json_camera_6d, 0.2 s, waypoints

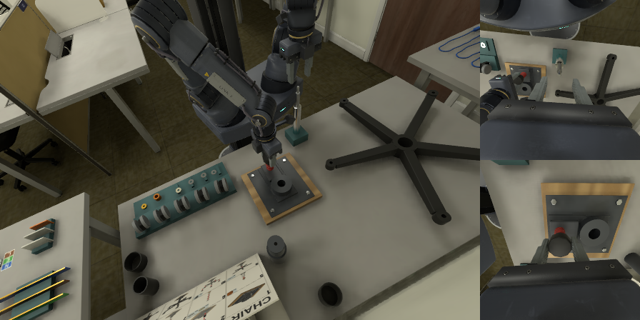R 101 -5 775, 18 57 80, 48 66 -58, 43. L 188 -269 696, 18 57 80, 90 -43 10, 50. Base. Camera 1426, -18 -57 -80
{"right": {"position": [0.101, -0.005, 0.775], "rotation": [0.860, -0.486, 0.157, 0.479, 0.659, -0.580], "gripper": 0.043}, "left": {"position": [0.188, -0.269, 0.696], "rotation": [-0.402, -0.702, 0.587, 0.898, -0.429, 0.101], "gripper": 0.050}, "base": [0.000, 0.000, 0.000]}

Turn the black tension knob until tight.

{"right": {"position": [0.101, -0.006, 0.777], "rotation": [0.859, -0.489, 0.153, 0.478, 0.658, -0.581], "gripper": 0.054}, "left": {"position": [0.188, -0.269, 0.696], "rotation": [-0.407, -0.700, 0.587, 0.895, -0.434, 0.104], "gripper": 0.050}, "base": [0.000, 0.000, 0.000]}
